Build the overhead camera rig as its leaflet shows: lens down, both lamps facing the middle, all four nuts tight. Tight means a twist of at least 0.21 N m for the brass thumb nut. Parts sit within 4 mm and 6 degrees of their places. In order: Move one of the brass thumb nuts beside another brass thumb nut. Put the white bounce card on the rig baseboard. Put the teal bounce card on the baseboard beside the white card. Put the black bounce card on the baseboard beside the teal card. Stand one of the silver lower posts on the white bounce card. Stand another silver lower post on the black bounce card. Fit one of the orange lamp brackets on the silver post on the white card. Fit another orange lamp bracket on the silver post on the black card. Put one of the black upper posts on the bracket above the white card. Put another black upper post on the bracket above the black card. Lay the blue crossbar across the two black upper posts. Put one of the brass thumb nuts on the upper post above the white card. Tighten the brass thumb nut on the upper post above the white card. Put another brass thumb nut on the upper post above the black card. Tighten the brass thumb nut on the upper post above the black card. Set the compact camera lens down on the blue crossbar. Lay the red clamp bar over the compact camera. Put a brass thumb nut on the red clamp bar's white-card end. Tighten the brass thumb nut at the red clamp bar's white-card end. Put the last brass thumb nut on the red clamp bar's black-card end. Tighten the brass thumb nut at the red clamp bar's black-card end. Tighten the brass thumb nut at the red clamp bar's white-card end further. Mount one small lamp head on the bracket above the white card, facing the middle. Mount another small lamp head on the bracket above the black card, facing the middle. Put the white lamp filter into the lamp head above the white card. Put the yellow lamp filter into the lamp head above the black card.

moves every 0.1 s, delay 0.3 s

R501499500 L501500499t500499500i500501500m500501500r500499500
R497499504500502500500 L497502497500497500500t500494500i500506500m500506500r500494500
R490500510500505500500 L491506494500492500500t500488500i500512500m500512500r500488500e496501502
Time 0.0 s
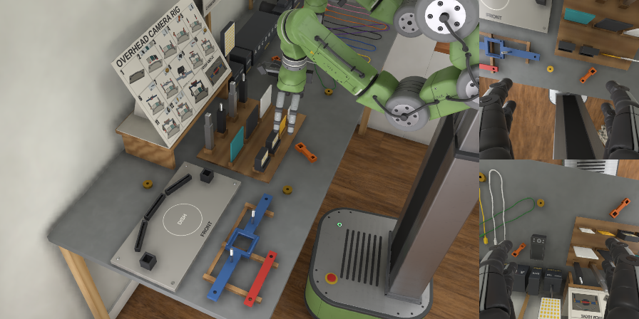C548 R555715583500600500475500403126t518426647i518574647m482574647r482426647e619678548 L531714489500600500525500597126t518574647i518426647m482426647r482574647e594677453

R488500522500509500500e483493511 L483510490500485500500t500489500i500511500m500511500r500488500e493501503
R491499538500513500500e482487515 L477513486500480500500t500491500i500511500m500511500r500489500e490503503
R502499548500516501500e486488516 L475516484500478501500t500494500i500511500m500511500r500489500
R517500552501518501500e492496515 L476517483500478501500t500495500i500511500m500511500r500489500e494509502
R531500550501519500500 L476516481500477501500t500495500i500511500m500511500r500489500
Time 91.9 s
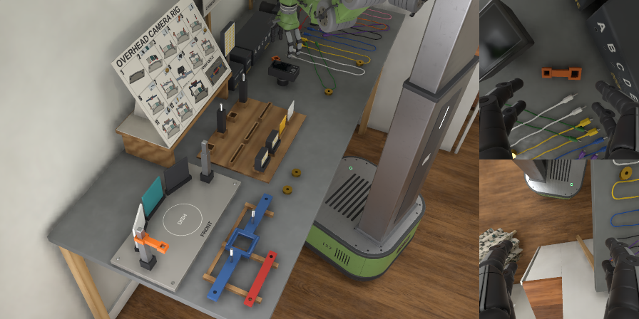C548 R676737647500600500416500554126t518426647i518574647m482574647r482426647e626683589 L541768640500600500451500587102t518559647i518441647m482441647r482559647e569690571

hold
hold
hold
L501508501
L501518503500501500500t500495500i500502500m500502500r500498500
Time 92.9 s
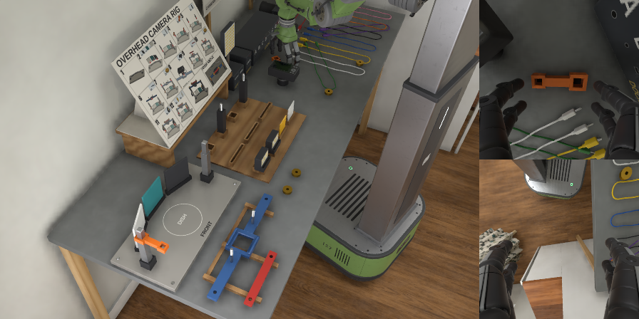C548 R676737647500600500416500554126t518426647i518574647m482574647r482426647e626683589 L540781642500600500452500588094t518554647i518444647m482444647r482557647e567689576

Lm500512500r500488500
Lm500512500r500488500
Lm500512500r500488500
Lm500512500r500488500
Lm500506500r500489500
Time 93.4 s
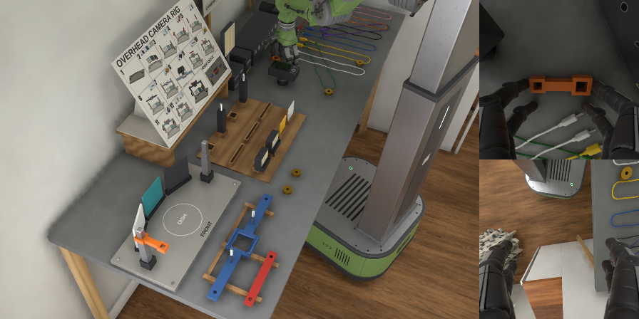C548 R676737647500600500416500554126t518426647i518574647m482574647r482426647e626683589 L541783642500600500452500588089t518555647i518450647m482463647r482539647e567689577

Lm500505500r500495500
Lt500495500i500501500m500502499
Lt500483500i500515500m500514496r500488497
Lt500474498i500529497m500525490r500475491
L500500499t500471496i500537493m500531486r500468486
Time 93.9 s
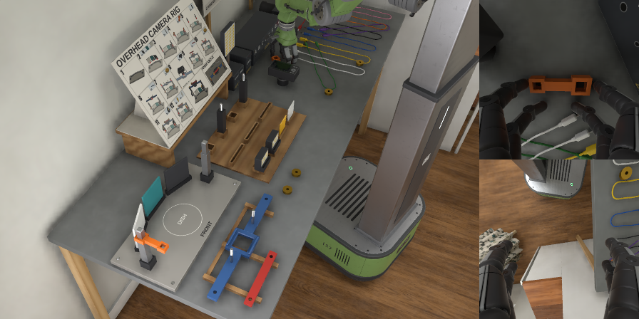C548 R676737647500600500416500554126t518426647i518574647m482574647r482426647e626683589 L541783642500600500452500588091t518556647i518449647m482475647r482526647e567689577

L500498499t500475497i500538493m500521490r500478490
L500490499t500473496i500541491m500515494r500485493
L499479499501499500500
L495463495501497500500
L490453488500495500500
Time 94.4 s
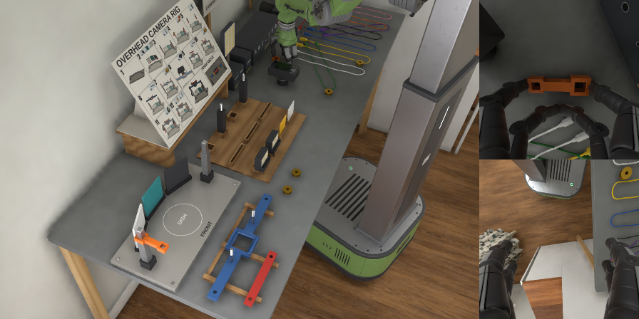C548 R676737647500600500416500554126t518426647i518574647m482574647r482426647e626683589 L541783641500600500452500588078t518546646i518453647m482496639r482506640e567689577

L482448480499494500500i500539492m500514492
L475450472499494500500
L470455466499494500500
L466460463499494500500
L463463459499494500500
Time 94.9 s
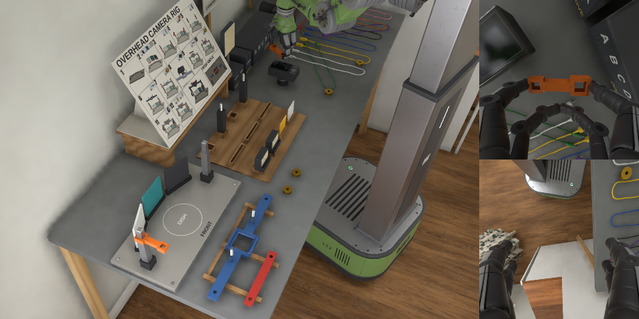C548 R676737647500600500416500554126t518426647i518574647m482574647r482426647e626683589 L535762635500600501446499584078t518546646i518453647m482496641r482507641e569690565

L463465456499494500500
L464468453499494500500
L465471451499493500500
L466475449498493500500
L467479447498494500500
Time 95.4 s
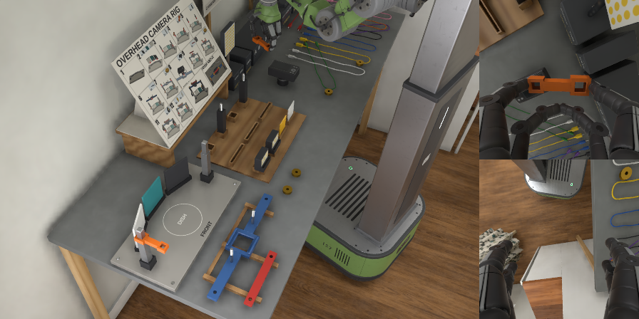C548 R676737647500600500416500554126t518426647i518574647m482574647r482426647e626683589 L519744617500600502438499578078t518546646i518453647m482496641r482507641e568689557

L468484443499494500500
L470489440499494500500
L472493439498494500500
L476496440498494500500
L479497439499494501500
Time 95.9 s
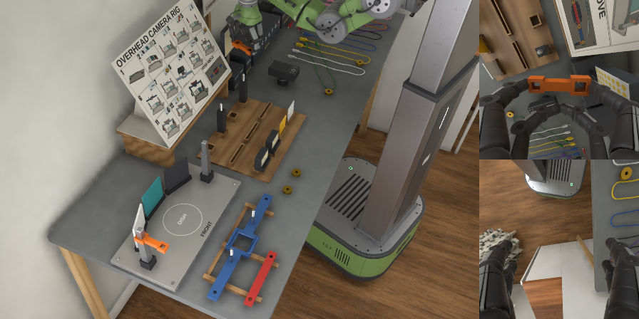C548 R676737647500600500416500554126t518426647i518574647m482574647r482426647e626683589 L500731587500600502428499569078t518546646i518453647m482496641r482507641e566685549

L481499437499494501500
L483501437499493500500
L485502436499493500500
L487503435499494500500
L490504434498494500500
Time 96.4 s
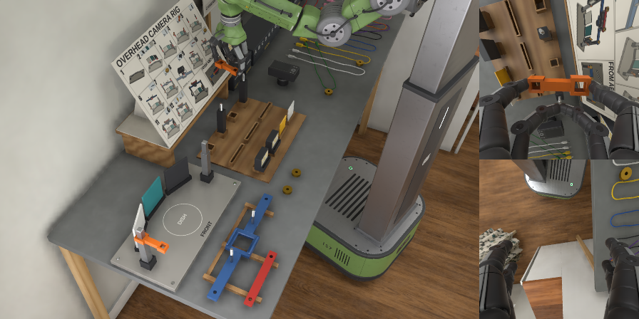C548 R676737647500600500416500554126t518426647i518574647m482574647r482426647e626683589 L490729559500600501422499562078t518546646i518453647m482496641r482507641e564684545

L492504435498494501500
L495504435499494501500
L496504433499494501500
L497504432499494500500
L497504436499494500500
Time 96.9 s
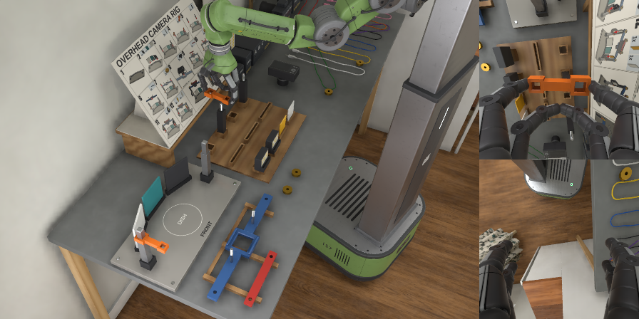C548 R676737646500600500416500554126t518426647i518574647m482574647r482426647e626683589 L484731526500600501415500553078t518546646i518453647m482496641r482507641e558682538

L497505444499495500500
L497506460499496501500
L499505477
L501503491
hold
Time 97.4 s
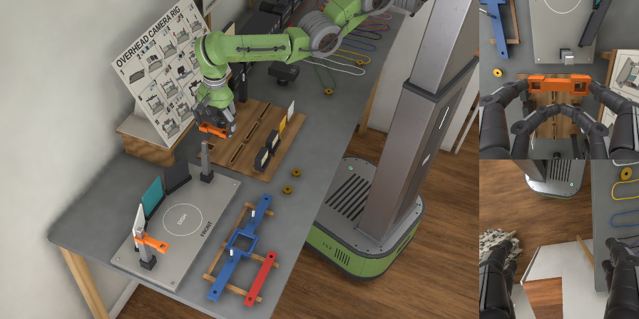C548 R676737646500600500416500554126t518426647i518574647m482574647r482426647e626683589 L482734493500600502410500544078t518546646i518453647m482496641r482507641e550680527

L501499500499500500500
L500499500499500500500
hold
L501501501
L501503502
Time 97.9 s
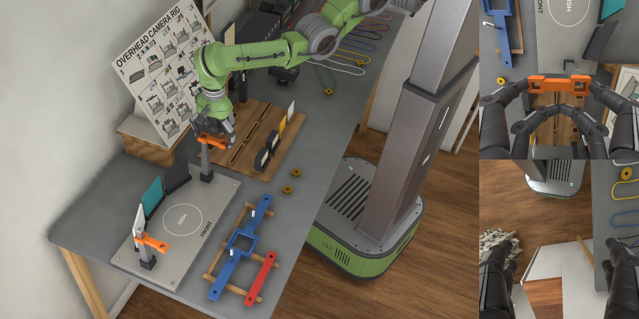C548 R676737646500600500416500554126t518426647i518574647m482574647r482426647e626683589 L482736487500600501409499542078t518546646i518453647m482496641r482507641e549680524

L502504503
L502503502
L502504502
L501505501
L501505500
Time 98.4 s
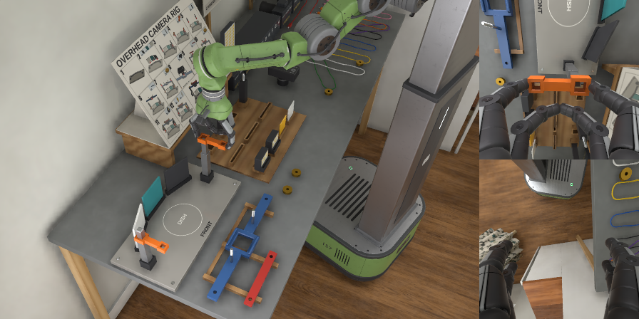C548 R676737646500600500416500554126t518426647i518574647m482574647r482426647e626683589 L481738488500600500409500542078t518546646i518453647m482496641r482507641e549681525

L501505500
L501505500
L501505501
L501504500
L501505500
